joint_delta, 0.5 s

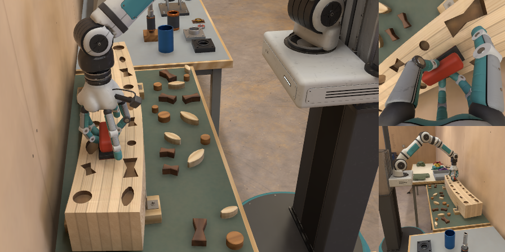R joints -19 41 84 0 54 19, 641 201 184, 0 0 -100, 100 0 0, 30, tips 0 -22 146, 90 -29 145, 14 20 146, -13 20 145, -90 -29 145. Torso joints 695. Base. Camera 580 1144 826, -13 -82 -56, -99 15 0

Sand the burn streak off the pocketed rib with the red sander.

R589469561496472413485t500524485i500500500m493479489r508480489l500500500 B500500500
